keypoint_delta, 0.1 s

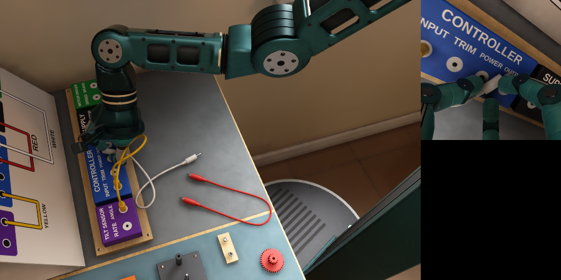R -161 695 397, -26 97 4, -35 -13 93, 20, tips 0 -18 153, 16 9 153, -16 9 153. Base. Camera 757, 5 85 52, 100 -6 0

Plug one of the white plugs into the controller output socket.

R500505500501500496498499504t500500500i500500500m500500500 B500500500
